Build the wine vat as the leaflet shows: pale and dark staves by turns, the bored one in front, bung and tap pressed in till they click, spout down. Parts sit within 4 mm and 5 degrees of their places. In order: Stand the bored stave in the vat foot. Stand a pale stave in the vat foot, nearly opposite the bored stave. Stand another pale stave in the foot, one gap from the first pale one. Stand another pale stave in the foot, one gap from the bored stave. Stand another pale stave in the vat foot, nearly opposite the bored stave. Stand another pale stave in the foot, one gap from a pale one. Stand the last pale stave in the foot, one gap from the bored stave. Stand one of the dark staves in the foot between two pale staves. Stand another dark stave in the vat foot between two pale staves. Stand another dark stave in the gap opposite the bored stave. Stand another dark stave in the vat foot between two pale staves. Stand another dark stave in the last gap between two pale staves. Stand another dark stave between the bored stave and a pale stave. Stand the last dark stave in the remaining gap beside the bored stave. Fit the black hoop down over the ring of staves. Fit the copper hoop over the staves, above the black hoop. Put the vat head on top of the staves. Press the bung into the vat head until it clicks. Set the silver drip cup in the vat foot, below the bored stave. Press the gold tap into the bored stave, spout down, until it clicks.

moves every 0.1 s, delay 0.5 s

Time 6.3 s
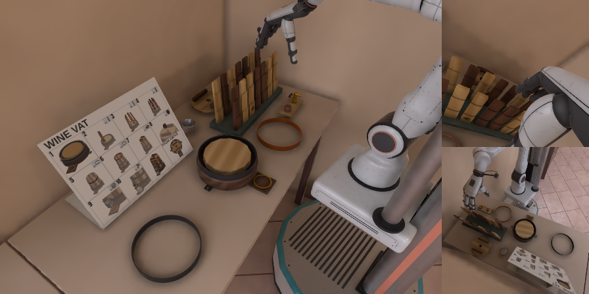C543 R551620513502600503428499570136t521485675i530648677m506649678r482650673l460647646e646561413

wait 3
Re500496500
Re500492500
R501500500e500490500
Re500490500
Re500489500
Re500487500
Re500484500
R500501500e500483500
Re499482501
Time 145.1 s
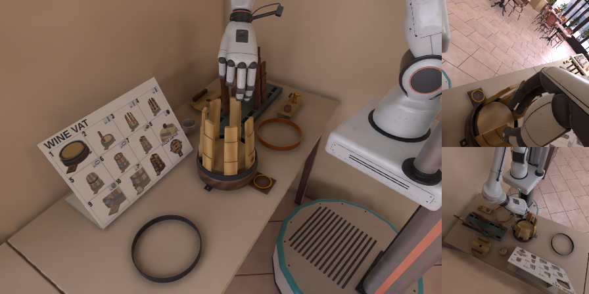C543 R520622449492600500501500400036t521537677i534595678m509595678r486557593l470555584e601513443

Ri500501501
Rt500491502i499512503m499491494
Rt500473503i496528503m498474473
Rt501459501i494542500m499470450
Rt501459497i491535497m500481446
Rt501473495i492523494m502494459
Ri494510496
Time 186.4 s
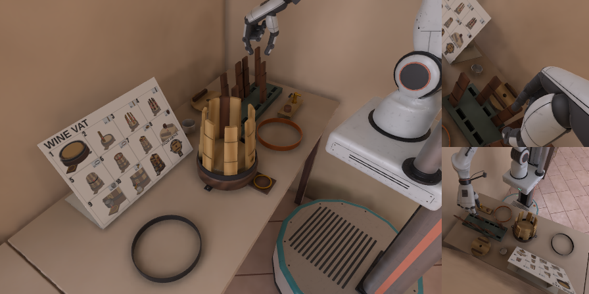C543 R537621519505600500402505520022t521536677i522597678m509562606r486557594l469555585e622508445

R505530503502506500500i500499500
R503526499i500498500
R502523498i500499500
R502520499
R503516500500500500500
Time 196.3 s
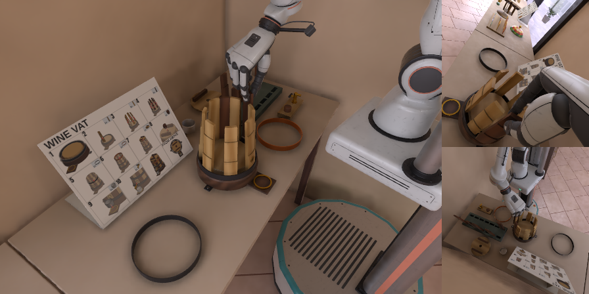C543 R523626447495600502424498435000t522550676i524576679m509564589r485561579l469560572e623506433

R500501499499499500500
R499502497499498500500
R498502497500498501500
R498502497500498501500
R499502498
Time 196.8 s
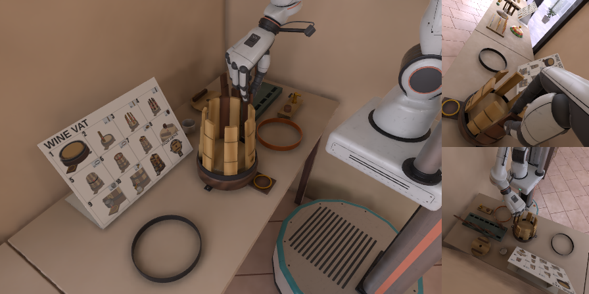C543 R523626447495600502424498435000t522550676i524576679m509564589r485561579l469560572e623506433

R500503499
R501503500
R501504500
R501504500
R502504500
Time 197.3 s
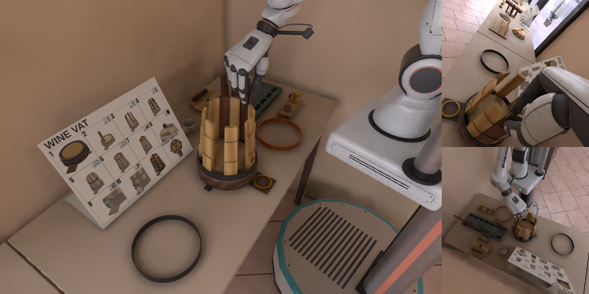C543 R521627445495600501426497433000t522550676i524576679m509564589r485561579l469560572e621506434

R501504500
R501504501
R501504501
R501505500
R501504500
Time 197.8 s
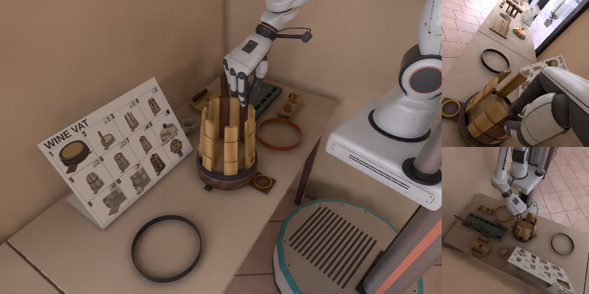C543 R521630445495600501426497433000t522550676i524576679m509564589r485561579l469560572e619506435

R501504500
R501503500501500500500
R501499500500500500500
hold
R501499501500500500500
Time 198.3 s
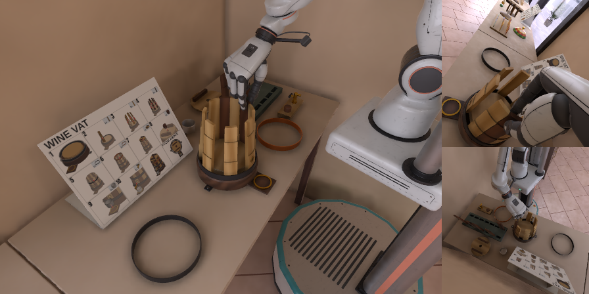C543 R521633445495600501426497433000t522550676i524576679m509564589r485561579l469560572e617507435

hold
hold
hold
Rt504513496i501486495
R502500500t502506499i501494498
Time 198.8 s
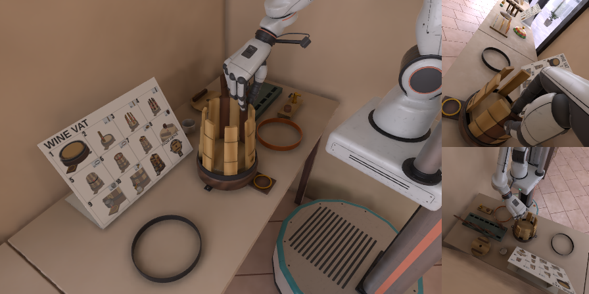C543 R521633445495600501426497433000t522550676i524576679m509564589r485561579l469560572e617507436

Rt500499500i501500500
Ri501501500
R501500500t500499500i500502500
Rt500498500i499502500
Rt500496500i499504500
Rt500490500i498514499m500497505r500498506l501497504
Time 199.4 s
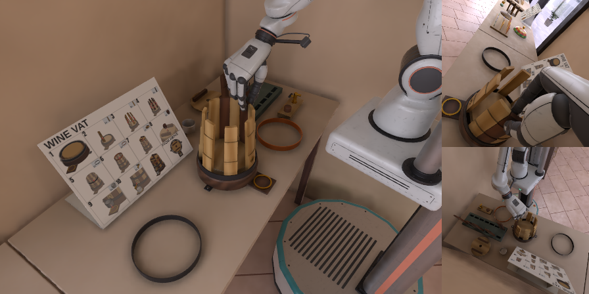C543 R521633445495600501426497433000t522549676i524577679m509564589r485561579l469560572e617507436

Rt500492500i498513499m500499505r500498505l500498504
Rt499496500i498509499m500499510r500497510l501497508
Rt499502500i499502500m500500506l501499505
R501497500t499499500i499503500m500500503r500500505l501500503
R501493500m500500503r500500503l500500502
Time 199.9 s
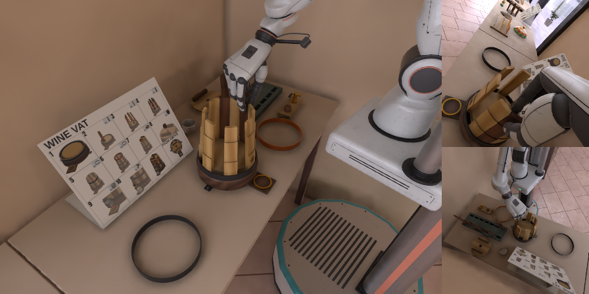C543 R521634445495600501426497433006t522545676i524581679m509564590r485561579l469560572e617507436

R501489500t500498500r500500503l501499503
R501486500m500500503l501499504
R501484500m499500503r500500502
R500483501m499500503
R500485501m500500503
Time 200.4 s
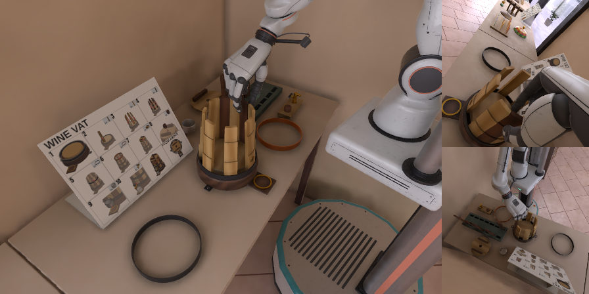C543 R521633445495600501426497433017t521539676i522593678m509562599r486558590l470556580e617507436

R501487500m500500502
R502490500
R502493500
R501496501
hold
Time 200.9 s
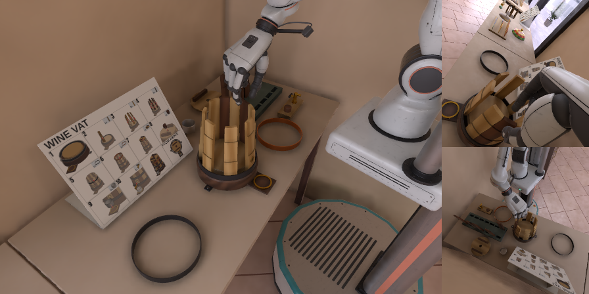C543 R521625445495600502426497433019t521538676i521595678m509562604r486557594l470555585e621506433

hold
R502499505500502499500
R502499510500505499500t500499500
R501498516500507500500
R500497520501509499500i500501500
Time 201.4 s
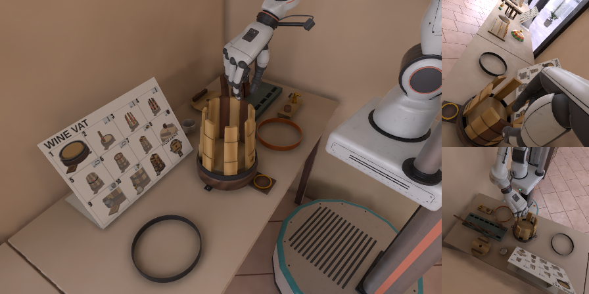C543 R521621445495600501426497433019t521538676i521596678m509561605r486557594l470555585e623505432

R499496526501512499500
R499495530501514499500t500499500
R499495534501515498500
R500496534501514498500
R501497535501515499500
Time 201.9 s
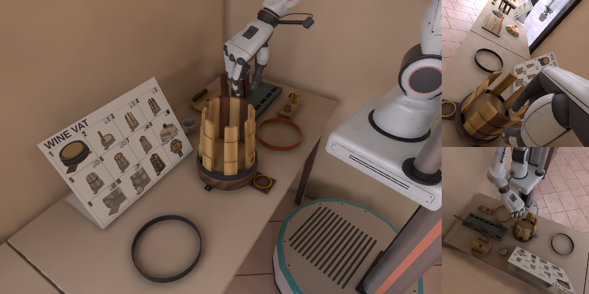C543 R521621450496600502421498439020t521537676i521596678m509561605r486557594l470555585e624505433

R501497534501515499500
R500497534501515498500
R498498534501515499500
R498498535501515499500
R499499536502514499500
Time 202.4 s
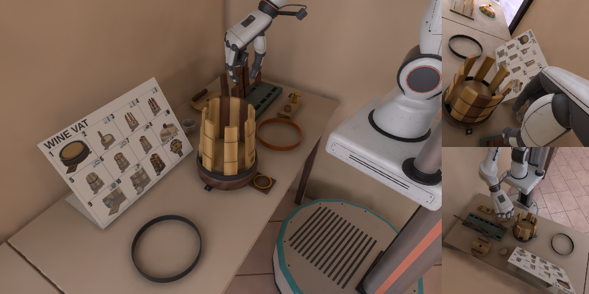C543 R520619467500600502408501462021t521536676i522597678m509562605r486557594l470555585e623506434

R499501536502515499500
R500503535501515500500
R499503535501515500500
R499502535501515500500
R499502533501515499500
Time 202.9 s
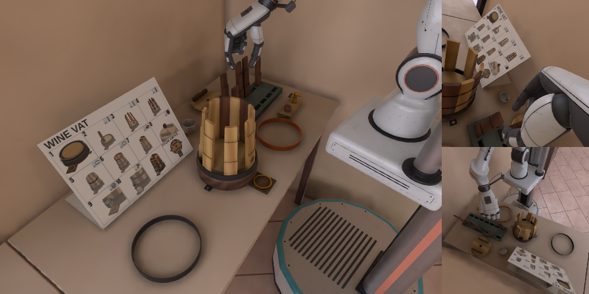C543 R519618487503600502401503489021t521536676i522597678m509562605r486557594l470555585e621506438

R500502533502515499500
R500502534502515500500
R499502533501514500500
R499506534501514499500
R500511534502514499500
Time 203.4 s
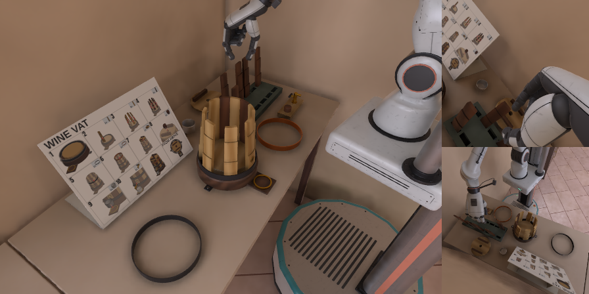C543 R518620506505600500402504517021t521536676i522597678m509562605r486557594l470555585e617508443

R501520526502511500500
R501527516501508500500t501501500i500499500
R502531506
R502527499502501500500
R502523496t500504499i500496499m500500499r500500499l500500499
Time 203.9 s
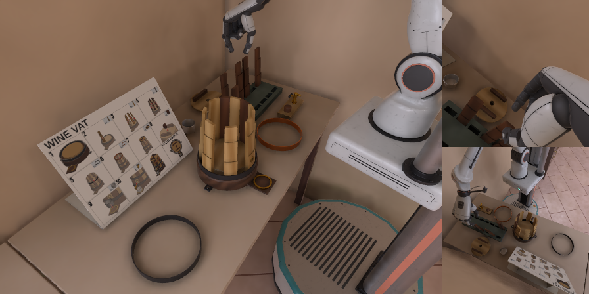C543 R517623525506600499410506544021t521536676i522597678m509562605r486557594l470555585e612511450

R502519497t500501500i500499500m500501500r501500500l500501500
R502515499l500500501
R502510499i499501500m500500501l500500501
R501505499t500499500r499500500
R501501499
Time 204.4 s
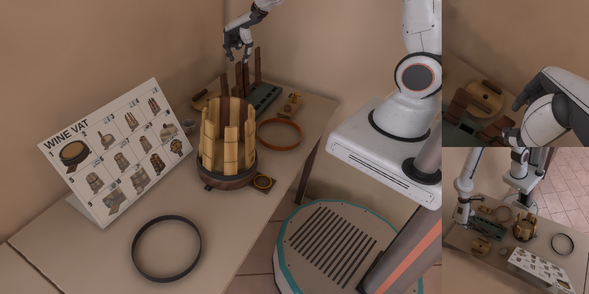C543 R517637531507600499415506552020t522537676i522596678m509562605r486557594l470555585e606515457

hold
hold
hold
hold
hold
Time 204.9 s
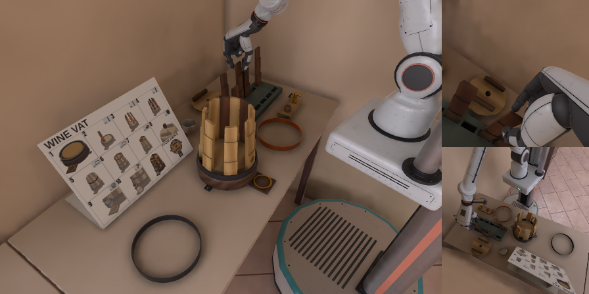C543 R517644531507600499415506552019t521538676i521595678m509562606r486557594l470555585e604517459

hold
R500499499
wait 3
Rt500504500i500496500
hold
Rt500504500i500496500
Rt500503500i500496500
Rt500503500i500496500
Rt499503500i500496500
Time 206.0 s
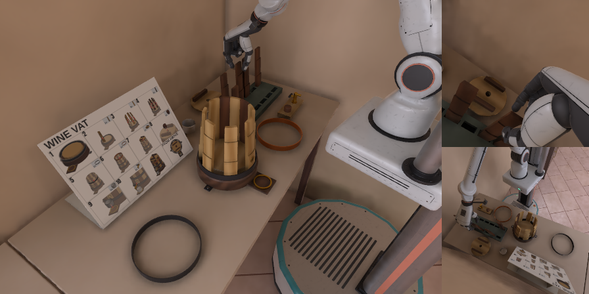C543 R517643531506600500415506552020t521538676i521595678m509562606r486557594l470555585e604517459

Rt499503500i500495500
Rt500503500
Rt500503500i500495500
Rt500504500i500495500
Ri501495500
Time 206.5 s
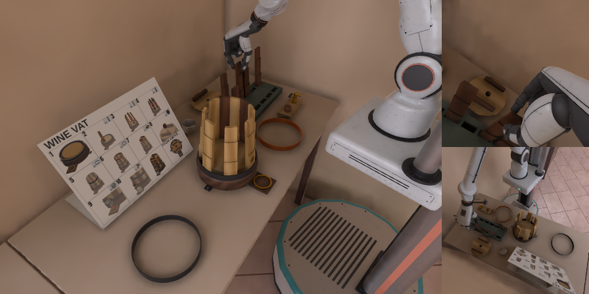C543 R517643531506600500415506552010t522544676i522589678m509562605r486557594l470555585e604517459

Rt500504500i501495500
Rt500504500i501495500
Rt500501499i500497499l500500499
Rt501507498i501492497m500500497r500500497l500500497
Rt501513496i502488495m500499495r500500496l501500496
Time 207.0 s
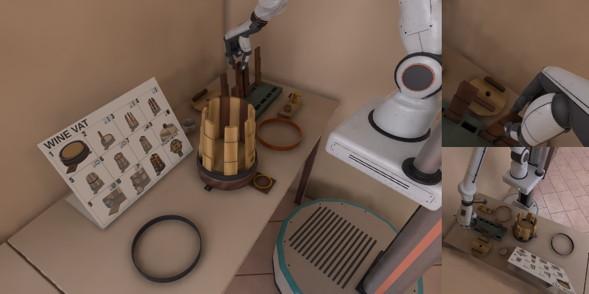C543 R517643531506600500415506552002t521549676i522582678m509562606r486557594l470555585e604517459

Rt501515496i502487495r500500496l501501496
Ri502486495m500500495r500500496l501501496
Rm500500495r500501496l501501496
Rr500501496
Rt502514495m500500496r500501496l500501497
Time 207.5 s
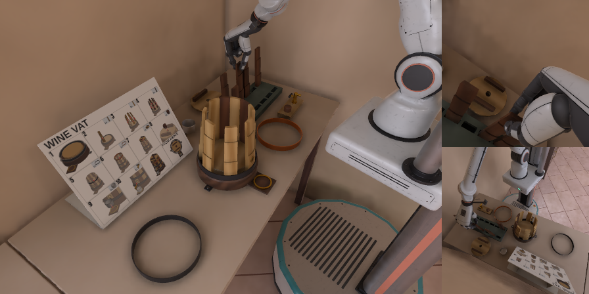C543 R517643531507600499415506552000t521550676i523578678m509562604r486557592l470556583e604517459

R501496500m500500496r500501496l500501497
R501493500
R501488500t502514496m500500496r500501497l500501497
R501483500
R503479499500499500500m500501497r500502498l500501498
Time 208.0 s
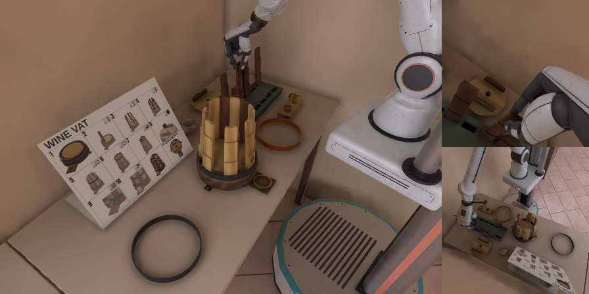C543 R517643531507600500415506552000t521551676i523578678m509561597r486558586l470557577e604517459

R507477497500498500500
R515480491500495501500m500502498r499502498
R524484484500492501500
R522489478500489501500
R509492475500486501500
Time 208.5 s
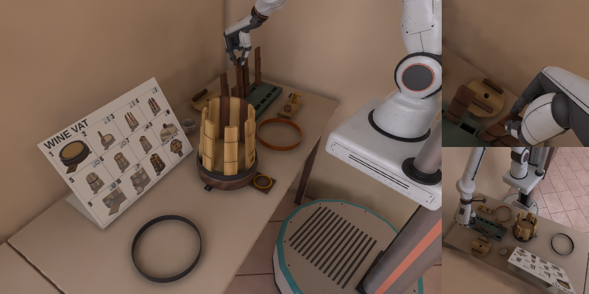C543 R517638531506600500415505552000t521551676i523578678m509562591r486559581l469559573e605516457

R497495475499485500500
R489496475499484500500
R485496475499484500500
R485496475499484501500
R487497477499484501500
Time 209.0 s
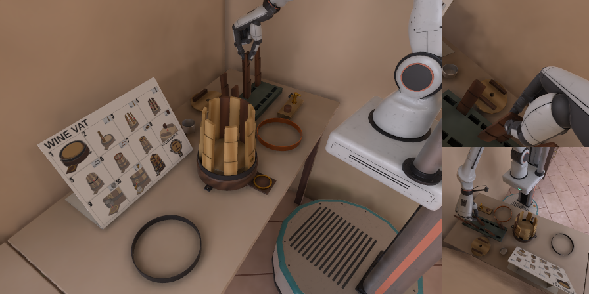C543 R525629523504600502408503540000t521551676i523578678m509564589r485561579l469559572e614510450

R487497478499484501500
R487497480499484501500
R489497482499485500500
R490497483499485500500
R490497484498485501500
